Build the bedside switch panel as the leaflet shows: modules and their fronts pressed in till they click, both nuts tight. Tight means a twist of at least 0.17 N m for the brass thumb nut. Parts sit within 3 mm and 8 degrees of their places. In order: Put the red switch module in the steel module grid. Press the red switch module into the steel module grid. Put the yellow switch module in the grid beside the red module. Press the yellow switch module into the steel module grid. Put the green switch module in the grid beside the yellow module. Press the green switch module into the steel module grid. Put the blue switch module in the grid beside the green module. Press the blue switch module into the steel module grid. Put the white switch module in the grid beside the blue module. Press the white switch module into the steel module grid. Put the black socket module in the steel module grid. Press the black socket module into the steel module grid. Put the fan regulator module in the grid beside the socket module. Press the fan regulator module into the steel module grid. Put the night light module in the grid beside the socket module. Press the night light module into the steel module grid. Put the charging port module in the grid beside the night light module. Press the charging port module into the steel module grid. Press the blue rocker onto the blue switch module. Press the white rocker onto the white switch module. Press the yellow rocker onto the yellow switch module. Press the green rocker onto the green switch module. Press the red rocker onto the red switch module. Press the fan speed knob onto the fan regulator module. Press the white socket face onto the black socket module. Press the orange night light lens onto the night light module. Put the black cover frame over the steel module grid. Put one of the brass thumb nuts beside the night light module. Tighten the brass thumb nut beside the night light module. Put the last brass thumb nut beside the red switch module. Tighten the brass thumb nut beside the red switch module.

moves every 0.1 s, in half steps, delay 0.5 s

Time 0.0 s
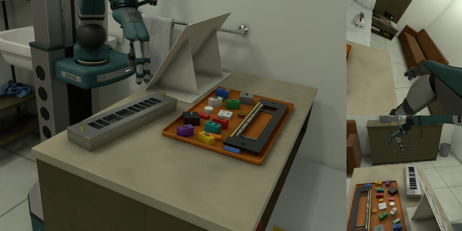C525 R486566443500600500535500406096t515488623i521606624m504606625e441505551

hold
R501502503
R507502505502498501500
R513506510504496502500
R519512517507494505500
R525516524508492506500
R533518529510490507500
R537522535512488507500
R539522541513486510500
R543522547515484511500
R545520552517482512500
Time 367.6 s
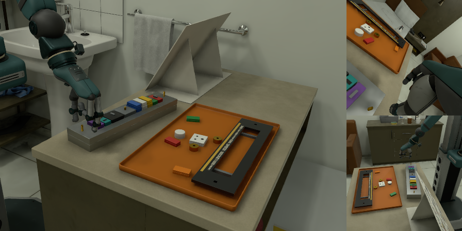C525 R456598435495600498580503440035t515512624i515580625m506543574e386483491

R533500529501492498500
R539500532500490500500
R541498532500490500500
R543498536501490498500
R546498539501488498500
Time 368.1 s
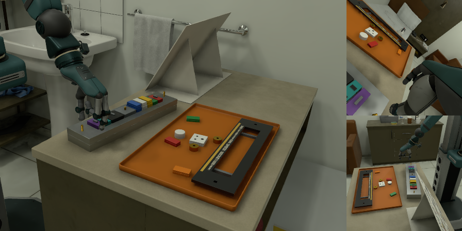C525 R460598438495600498582503442035t515512624i515580625m506543574e387483492

R550500541500486500500
R553502544500486500500
R554504547499488497500
R555504549499486497500
R555502549499486497500
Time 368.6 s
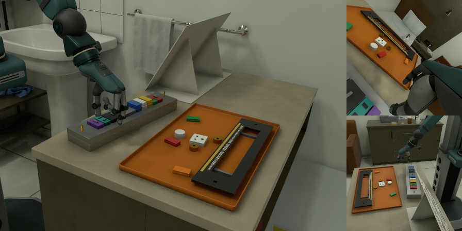C525 R470598446496600498586502450035t515512624i515580625m506543574e391484493

R555502549500486500500
R557500550500486500500
R559500551498486499500
R559500549499486497500
R558502548499486497500
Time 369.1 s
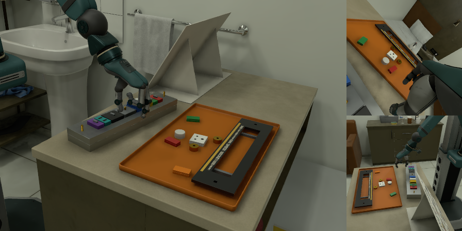C525 R484598457497600497592501461035t515512624i515580625m506543574e397487495

R555508549498486499500
R554512547498488499500
R552516542498488499500
R551516539498490499500
R545518537498490499500
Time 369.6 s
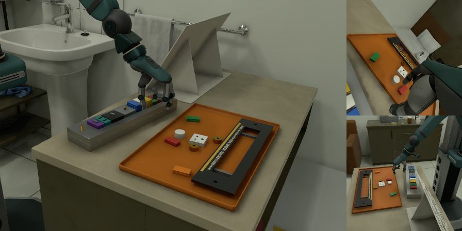C525 R499599470498600496596501473035t515512624i515580625m506543574e405491498

R539518536498492499500
R535516530499492497500
R533514525498494499500
R531512520500494500500
R526512520500494500500
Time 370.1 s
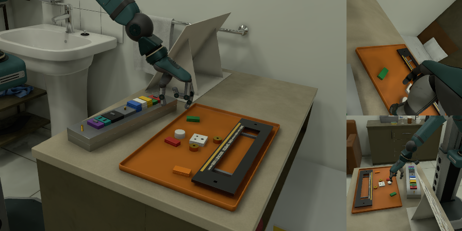C525 R513602481499600494599500485035t515512624i515580625m506543574e415497500

R523510518
R518506514499496497500
R513504510
R508502506
hold
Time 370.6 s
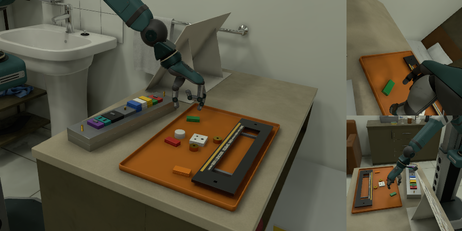C525 R522606488499600493600500492035t515512624i515580625m506543574e422503502

hold
hold
R500502500t501504500i501497500
R500506500499500502500t501512499i501488499m500500498
R500510500t500505500i500495500m500501500
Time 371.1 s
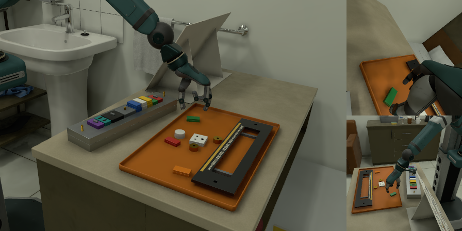C525 R527608491500600493600499495035t515512624i515580625m506543574e425506503

R500510500t501513498i501487498m500500498
R500510500t500496501i500505501m500500501
R499512502500498500500t500495501
R501512503i499508501
R502512501
R500512500500500500500
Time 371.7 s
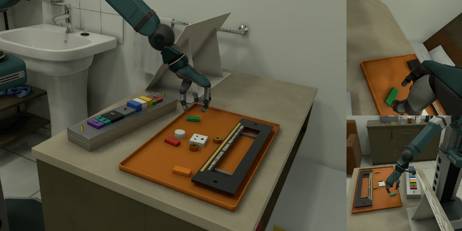C525 R527609491499600493600500495023t515520624i516573625m506544573e425507503

R500512500
R499512502
R500510500
R500510500
R500506500
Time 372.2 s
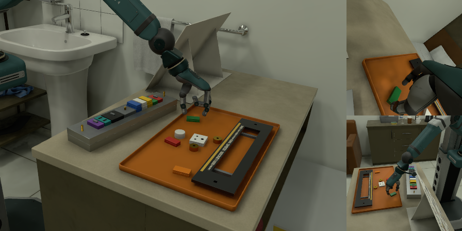C525 R527612491499600492600500496029t515517625i515577626m506543574e427509503

R500504500
R498504499
hold
R500504500
hold
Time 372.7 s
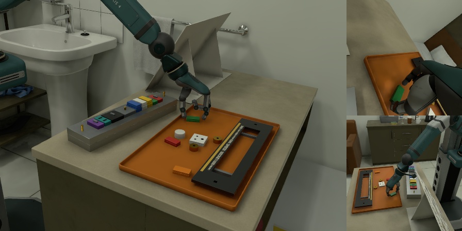C525 R527615491499600492600500496029t515516625i515577626m506543574e428510503

R502502501
R500502500
R500504500
R500504500
R500500500
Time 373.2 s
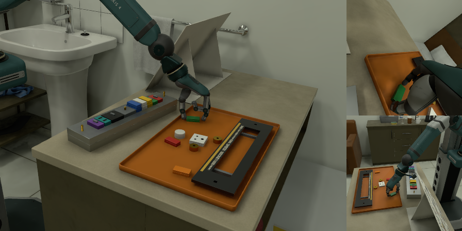C525 R527616491499600492600500496029t515516625i515577626m506543574e428511503

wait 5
Rt500505500i500496500
Rt500506500i500495500
Rt500506500i500495500
R500500500t500502500
Rt500507499i501492499
Rt501516496i502483496m500500497
Rt502524493i503476493
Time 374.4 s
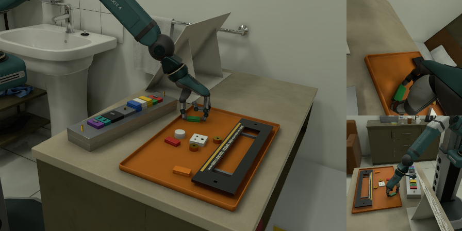C525 R527616491499600492600500496026t515519625i515575626m506543574e428511503

Rm500500497
Rt502524493i503476493m500500497
Rm500500497
Rm500500497
hold
Rm500500497
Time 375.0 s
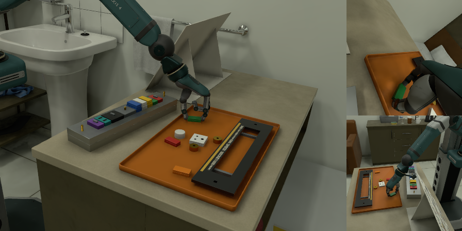C525 R527616491499600492600500496021t515522624i515572625m507543572e428511503

hold
Rm500500497
hold
R500496500
R500492500m500501499
R499486502
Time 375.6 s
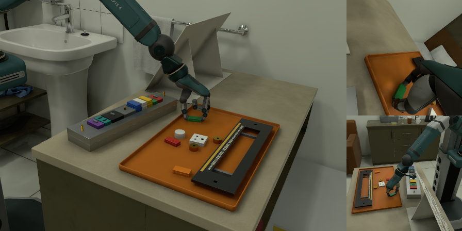C525 R527617491499600492600500496020t516523624i515572625m507544567e428511503

R497480501
R497470501
R498460499
R495454491
R492452479500504500500
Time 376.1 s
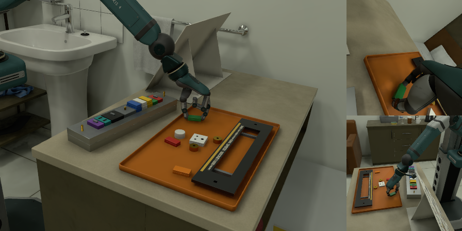C525 R527615491499600492600500496021t516523624i515572625m507544563e428511503

R485462463500506500500
R477472447500508500500
R465482435500512500500
R454486428500512500500
R446490427499512502500
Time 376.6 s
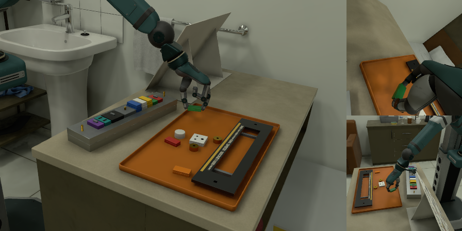C525 R526606490499600492600500495021t516523624i515572625m507545563e424506503

R444492426499514502500
R441494425500516500500
R437494423498516499500
R432496425497516501500
R433496428499516502500t501523493
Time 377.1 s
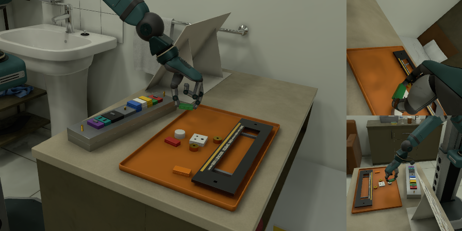C525 R517600475499600492599500486021t516523624i515572625m507545563e418500499

R429496433499516502500
R426496438500516500500
R422494443498516499500
R421492447497514501500
R422494449499514502500
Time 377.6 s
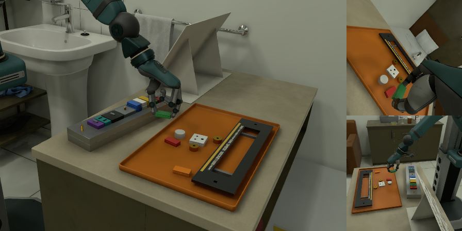C525 R501598456498600491596500472021t516523624i515572625m507545563e409494493

R425496453499514502500
R429498457499514502500
R434498461499514502500
R438498467499512502500
R443496471499510502500
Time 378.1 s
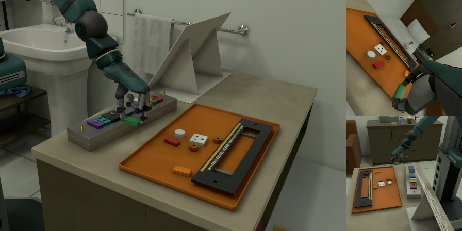C525 R482597441497600491591499458021t515523624i515572625m507545563e399489490

R447496477500510500500
R454496480498510499500
R463498484
R471500487499506502500
R480502491
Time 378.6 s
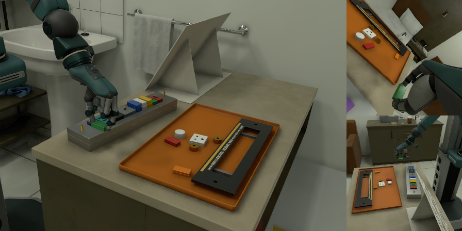C525 R466596432495600491586499449021t515523624i515572625m507545563e390485489

R487502495
R493502497
hold
hold
hold
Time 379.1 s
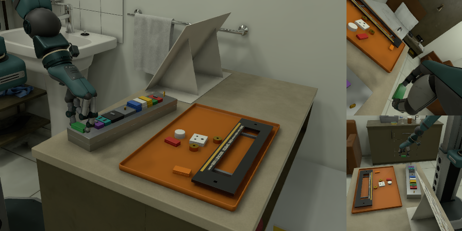C525 R455596428495599491581499442021t515523624i515572625m507545563e385483490

B502500500
B508500500
B519500500
B531500500
B542500500
B551500500
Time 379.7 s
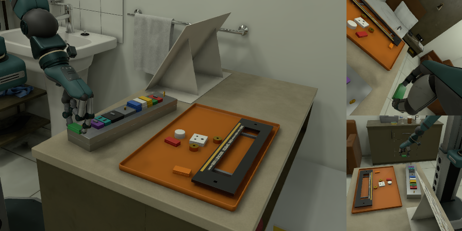C525 R453596427494599491581499442021t515523624i515572625m507545563e384483490

B558500501
B563500501
B567500501
B568500500
B567500500
